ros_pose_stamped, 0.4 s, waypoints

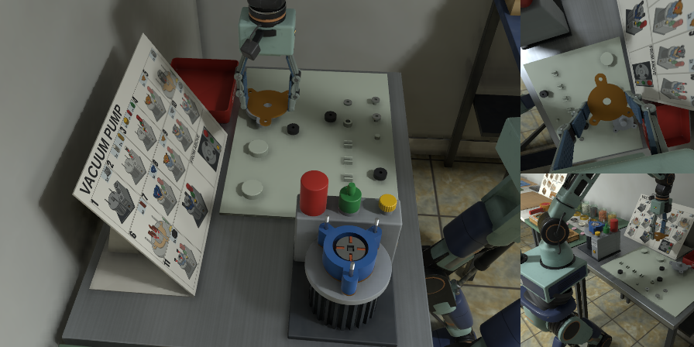R 530 -211 177, 1 0 -100, 98 -18 1, 78. Base. Camera 602 641 873, -4 -68 -73, -100 9 -2
pose: {position: {x: 0.5299, y: -0.2106, z: 0.1765}, orientation: {x: 0.769, y: 0.640, z: 0.002, w: 0.004}}
gripper: {position: 0.0781}
base: {forward: 0.0000, left: 0.0000, turn_left: 0.000}

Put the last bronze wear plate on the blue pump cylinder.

pose: {position: {x: 0.5117, y: -0.1687, z: 0.2430}, orientation: {x: 0.769, y: 0.640, z: 0.001, w: 0.001}}
gripper: {position: 0.0684}
base: {forward: 0.0001, left: 0.0000, turn_left: 0.000}
